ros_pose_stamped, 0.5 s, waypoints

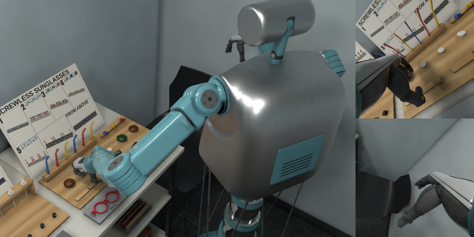R 485 -201 309, 0 0 -100, 100 0 0, 96, tips 15 -12 123, 21 106 124, 4 106 125. L 299 543 46, 1 -2 -100, -86 -52 0, 31, tips 15 -15 108, 16 -79 109, 6 -43 74. Base. Camera -757 772 1264, 66 -38 -65, -45 -89 7
right_pose: {position: {x: 0.4853, y: -0.2011, z: 0.3086}, orientation: {x: 0.707, y: 0.707, z: 0.000, w: 0.000}}
right_gripper: {position: 0.0960}
right_thumb: {thumb_x: 0.0150, thumb_y: -0.0119, thumb_z: 0.1231}
right_index: {index_x: 0.0212, index_y: 0.1056, index_z: 0.1243}
right_middle: {middle_x: 0.0040, middle_y: 0.1061, middle_z: 0.1253}
left_pose: {position: {x: 0.2987, y: 0.5430, z: 0.0463}, orientation: {x: 0.870, y: -0.492, z: 0.011, w: 0.006}}
left_gripper: {position: 0.0315}
left_thumb: {thumb_x: 0.0152, thumb_y: -0.0145, thumb_z: 0.1077}
left_index: {index_x: 0.0156, index_y: -0.0788, index_z: 0.1088}
left_middle: {middle_x: 0.0063, middle_y: -0.0433, middle_z: 0.0742}
base: {forward: 0.0000, left: 0.0000, turn_left: 0.000}

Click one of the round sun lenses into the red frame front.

right_pose: {position: {x: 0.4853, y: -0.2011, z: 0.3088}, orientation: {x: 0.707, y: 0.707, z: 0.000, w: 0.000}}
left_pose: {position: {x: 0.3219, y: 0.6023, z: 0.0438}, orientation: {x: 0.876, y: -0.483, z: -0.002, w: 0.003}}
left_gripper: {position: 0.0317}
left_thumb: {thumb_x: 0.0151, thumb_y: -0.0148, thumb_z: 0.1077}
left_index: {index_x: 0.0155, index_y: -0.0789, index_z: 0.1084}
left_middle: {middle_x: 0.0064, middle_y: -0.0433, middle_z: 0.0736}
